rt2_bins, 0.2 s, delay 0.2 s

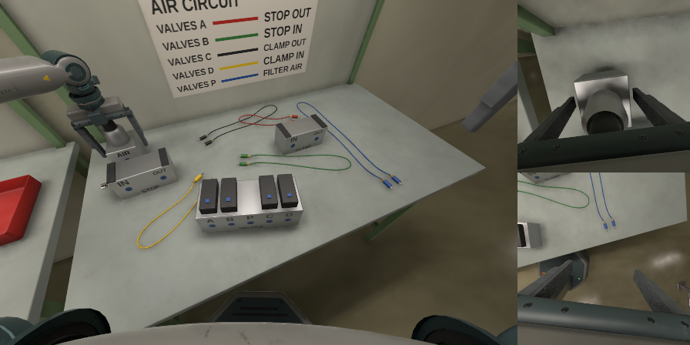R 404 -420 1124, 0 0 -100, 0 -100 0, 128. L 614 473 857, 0 0 -100, 45 -89 0, 120. Base. Camera 131 1 1319, 63 1 -77, 2 -100 0

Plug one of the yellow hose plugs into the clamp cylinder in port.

0 128 128 128 128 128 128 0 128 128 128 129 128 128 156 128 128 128
